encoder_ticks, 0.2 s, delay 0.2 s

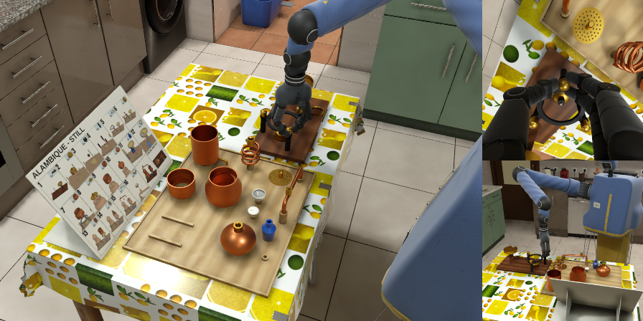R joints 113 35 -117 114 -70 11 111, 695 -161 110, 0 0 -100, 57 83 0, 9, tips 0 -17 176, 15 14 177, -15 14 178. Torso joints 581. Base. Camera -27 792 1046, 52 -53 -67, -71 -71 0
3329,2445,718,3349,1247,2172,3316,9,0,-17,176,15,14,177,-15,14,178,581,0,0,2048

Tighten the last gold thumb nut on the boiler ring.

3313,2450,745,3348,1225,2168,3688,0,0,-7,172,15,7,175,-15,7,175,580,0,0,2048
